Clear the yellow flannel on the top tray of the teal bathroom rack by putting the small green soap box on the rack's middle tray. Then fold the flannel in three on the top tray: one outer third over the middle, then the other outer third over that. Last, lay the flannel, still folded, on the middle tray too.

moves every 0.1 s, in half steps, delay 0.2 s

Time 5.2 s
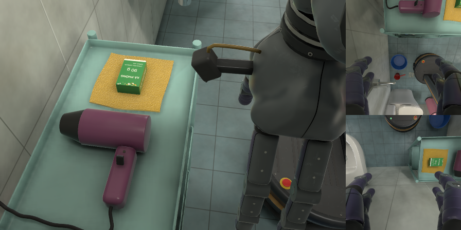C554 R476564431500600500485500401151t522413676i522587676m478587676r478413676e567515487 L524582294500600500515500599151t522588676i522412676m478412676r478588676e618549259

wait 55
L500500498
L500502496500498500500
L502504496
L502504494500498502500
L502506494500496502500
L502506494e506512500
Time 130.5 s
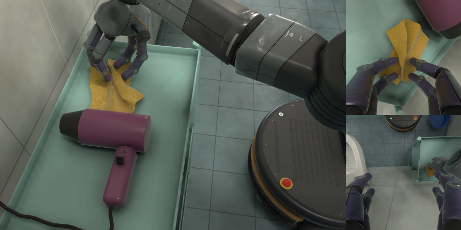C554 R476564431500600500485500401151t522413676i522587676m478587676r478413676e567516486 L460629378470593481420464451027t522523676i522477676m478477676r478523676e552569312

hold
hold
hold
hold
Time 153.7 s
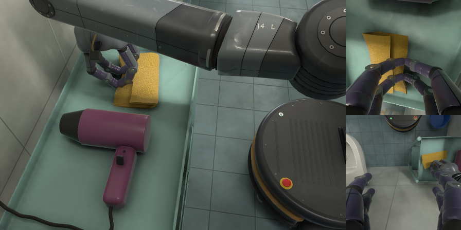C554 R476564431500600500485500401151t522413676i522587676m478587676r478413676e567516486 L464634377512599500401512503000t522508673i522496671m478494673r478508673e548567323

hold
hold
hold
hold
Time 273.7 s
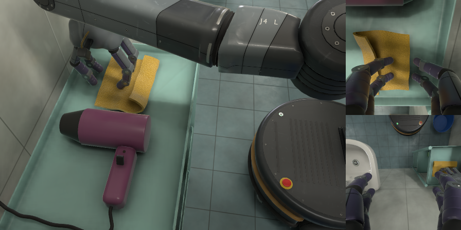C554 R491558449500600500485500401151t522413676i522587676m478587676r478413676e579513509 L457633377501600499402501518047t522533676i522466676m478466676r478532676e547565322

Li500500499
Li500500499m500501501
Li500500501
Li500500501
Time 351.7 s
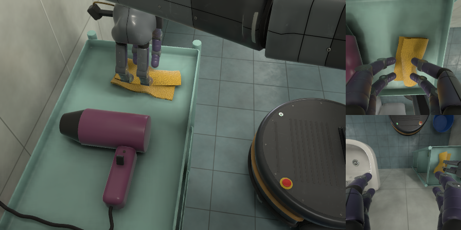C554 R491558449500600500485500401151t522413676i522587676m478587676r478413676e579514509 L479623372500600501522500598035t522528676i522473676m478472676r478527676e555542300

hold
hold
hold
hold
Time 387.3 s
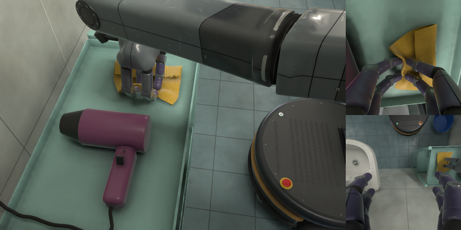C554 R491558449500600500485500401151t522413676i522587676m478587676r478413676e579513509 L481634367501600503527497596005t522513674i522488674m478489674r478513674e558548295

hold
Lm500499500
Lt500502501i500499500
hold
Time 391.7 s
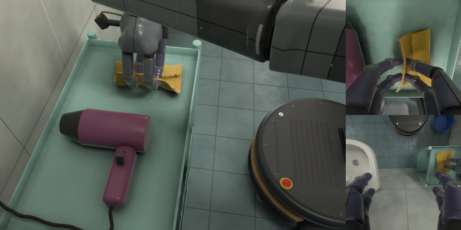C554 R491558449500600500485500401151t522413676i522587676m478587676r478413676e579513509 L481628369499600495523505597000t522510674i522491674m478492674r478508673e556544298

hold
hold
hold
hold
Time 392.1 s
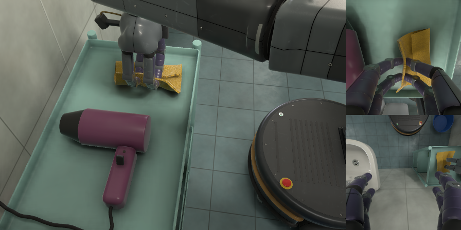C554 R491558449500600500485500401151t522413676i522587676m478587676r478413676e579513509 L481628369499600495523505597000t522510674i522491674m478492674r478508673e556544298

hold
hold
hold
hold
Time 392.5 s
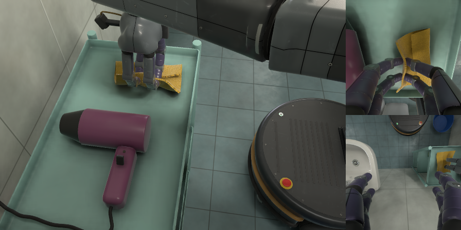C554 R491558449500600500485500401151t522413676i522587676m478587676r478413676e579513509 L481628369499600495523505597000t522510674i522491674m478492674r478508673e556544298

hold
hold
hold
hold
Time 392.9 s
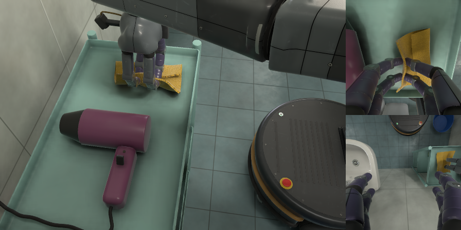C554 R491558449500600500485500401151t522413676i522587676m478587676r478413676e579513509 L481628369499600495523505597000t522510674i522491674m478492674r478508673e556544298

hold
hold
hold
hold
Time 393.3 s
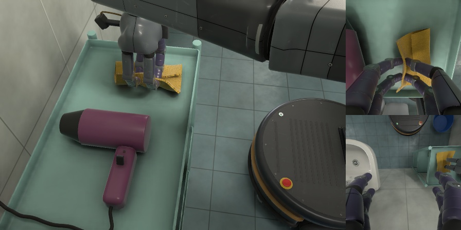C554 R491558449500600500485500401151t522413676i522587676m478587676r478413676e579513509 L481628369499600495523505597000t522510674i522491674m478492674r478508673e556544298

hold
hold
hold
hold
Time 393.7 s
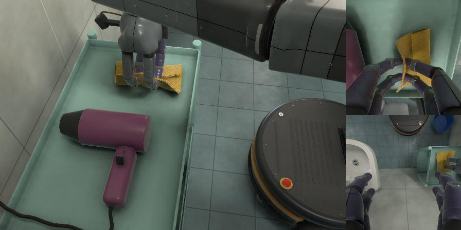C554 R491558449500600500485500401151t522413676i522587676m478587676r478413676e579513509 L481628369499600495523505597000t522510674i522491674m478492674r478508673e556544298

hold
hold
hold
hold
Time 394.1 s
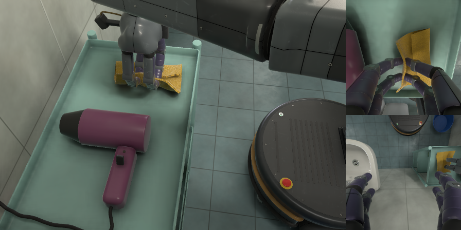C554 R491558449500600500485500401151t522413676i522587676m478587676r478413676e579513509 L481628369499600495523505597000t522510674i522491674m478492674r478508673e556544298

hold
hold
hold
hold
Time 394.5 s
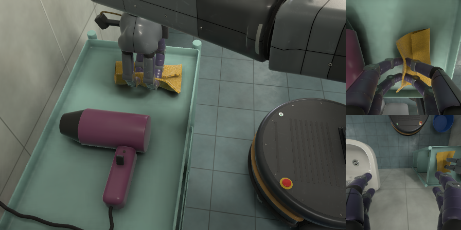C554 R491558449500600500485500401151t522413676i522587676m478587676r478413676e579513509 L481628369499600495523505597000t522510674i522491674m478492674r478508673e556544298

hold
hold
hold
hold
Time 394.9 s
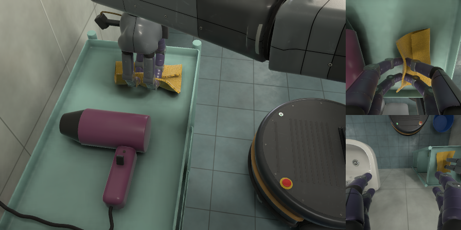C554 R491558449500600500485500401151t522413676i522587676m478587676r478413676e579513509 L481628369499600495523505597000t522510674i522491674m478492674r478508673e556544298

hold
hold
hold
hold
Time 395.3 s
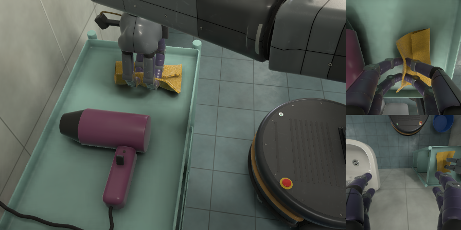C554 R491558449500600500485500401151t522413676i522587676m478587676r478413676e579513509 L481628369499600495523505597000t522510674i522491674m478492674r478508673e556544298

hold
hold
hold
hold
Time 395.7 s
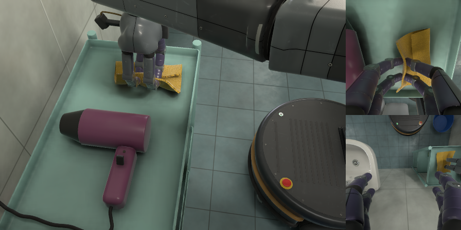C554 R491558449500600500485500401151t522413676i522587676m478587676r478413676e579513509 L481628369499600495523505597000t522510674i522491674m478492674r478508673e556544298

hold
hold
hold
hold
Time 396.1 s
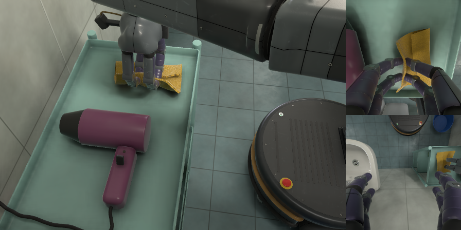C554 R491558449500600500485500401151t522413676i522587676m478587676r478413676e579513509 L481628369499600495523505597000t522510674i522491674m478492674r478508673e556544298

hold
hold
hold
hold
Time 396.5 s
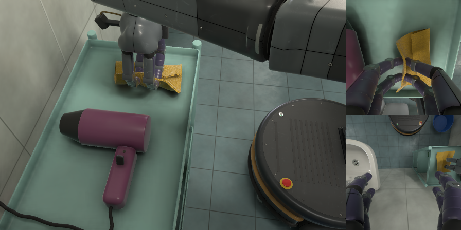C554 R491558449500600500485500401151t522413676i522587676m478587676r478413676e579513509 L481628369499600495523505597000t522510674i522491674m478492674r478508673e556544298

hold
hold
hold
L500492506496496502500
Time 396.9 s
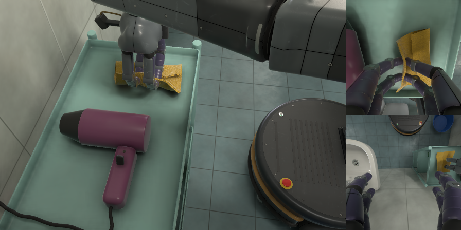C554 R491558449500600500485500401151t522413676i522587676m478587676r478413676e579513509 L481628369499600495523505597000t522510674i522491674m478492674r478508673e556544298

L498484512492494502500
L498482522488492502500
L499486526486490502500
L499490532482492502500
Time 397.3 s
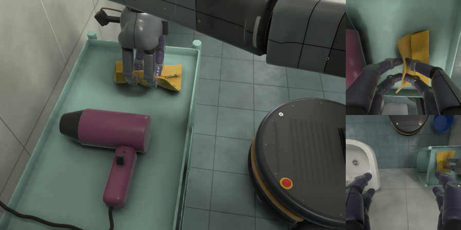C554 R491558449500600500485500401151t522413676i522587676m478587676r478413676e579513509 L481626370498600493521508598000t522510674i522491674m478492674r478508673e555543299

L499496536478492502500
L499504536476492503500e468486571
L499508536476492503500
L499512534478494504500
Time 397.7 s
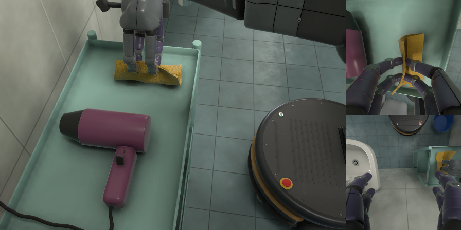C554 R491558449500600500485500401151t522413676i522587676m478587676r478413676e579513509 L480624376497598480514521597000t521510674i522491674m478492674r478508673e549541309

L501518532482496502500
L501520524486496502500
L500516518490498502500
L500510510
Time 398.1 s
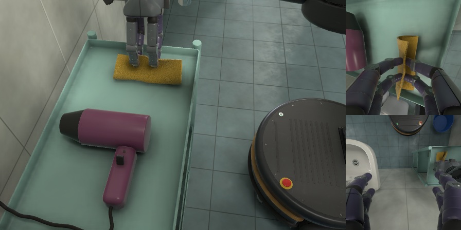C554 R491558449500600500485500401151t522413676i522587676m478587676r478413676e579513509 L480627383497593464509536593000t522510674i522491674m478492674r478508673e544540324

L500502502498500500500
hold
hold
hold
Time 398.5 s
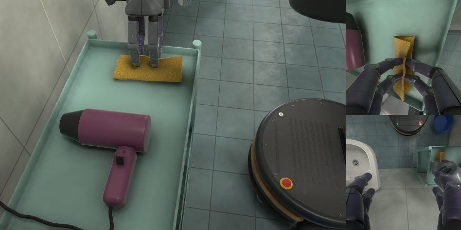C554 R491558449500600500485500401151t522413676i522587676m478587676r478413676e579513509 L480629385497591460508541591000t522510674i522491674m478492674r478508673e543541329

hold
L500500500
hold
L500502498
